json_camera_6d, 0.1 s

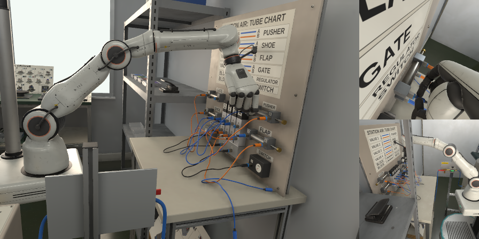R 253 -26 981, 5 83 56, 29 53 -80, 0, tips 24 56 154, 27 80 157, 10 64 89, -15 62 79, -32 60 72. Base. Camera 1311, 8 -97 -24
{"arm": {"position": [0.253, -0.026, 0.981], "rotation": [0.954, -0.207, 0.216, 0.295, 0.525, -0.798], "gripper": 0.000, "thumb": [0.024, 0.056, 0.154], "index": [0.027, 0.080, 0.157], "middle": [0.010, 0.064, 0.089], "ring": [-0.015, 0.062, 0.079], "little": [-0.032, 0.060, 0.072]}, "base": [0.000, 0.000, 0.000]}

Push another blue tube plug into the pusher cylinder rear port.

{"arm": {"position": [0.259, -0.027, 0.985], "rotation": [0.952, -0.209, 0.222, 0.301, 0.525, -0.796], "gripper": 0.000, "thumb": [0.028, 0.073, 0.145], "index": [0.029, 0.062, 0.147], "middle": [0.010, 0.064, 0.089], "ring": [-0.014, 0.062, 0.078], "little": [-0.031, 0.060, 0.072]}, "base": [0.000, 0.000, 0.001]}
